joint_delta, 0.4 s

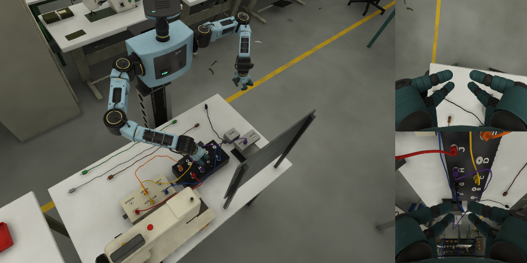R joints 79 42 -84 82 104 -70 -144, 545 -123 231, 1 46 -89, -100 1 -1, 20, tips 19 -19 109, 19 18 108, -19 21 131, -19 -21 131. L joints 82 92 -92 136 -106 97 51, 309 383 223, -8 28 -96, 99 13 -5, 24, tips 19 20 109, 19 -20 109, -19 -21 131, -19 21 131. Torso joints 794. Base. Camera 954 -541 1306, -41 38 -83, 61 79 6

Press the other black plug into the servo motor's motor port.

R553605473604442404531501i500500501m500500500r500499499 L472394480489503574681499i500500500m500500500r500501500 T504 B500500500
